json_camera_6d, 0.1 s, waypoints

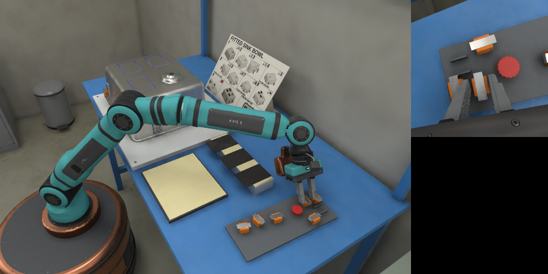R 327 195 991, 18 96 21, -92 24 -30, 29. Base. Camera 794, 0 -78 -63
{"arm": {"position": [0.327, 0.195, 0.991], "rotation": [0.341, 0.141, -0.929, -0.922, 0.240, -0.302], "gripper": 0.029}, "base": [0.000, 0.000, 0.000]}

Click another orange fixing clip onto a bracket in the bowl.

{"arm": {"position": [0.328, 0.201, 0.996], "rotation": [0.341, 0.141, -0.929, -0.922, 0.241, -0.302], "gripper": 0.029}, "base": [0.000, 0.001, 0.000]}
